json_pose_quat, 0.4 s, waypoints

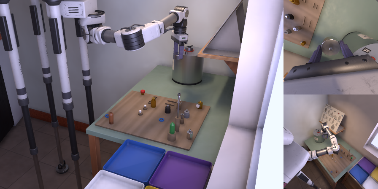R 693 56 229, -1 0 -100, -44 90 0, 57. Base. Camera 736 -1438 741, -14 88 -46, 99 16 0
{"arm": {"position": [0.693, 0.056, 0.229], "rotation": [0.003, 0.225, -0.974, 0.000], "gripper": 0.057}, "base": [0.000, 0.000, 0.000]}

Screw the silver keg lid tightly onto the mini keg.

{"arm": {"position": [0.736, 0.203, 0.261], "rotation": [0.002, 0.395, -0.919, 0.000], "gripper": 0.043}}
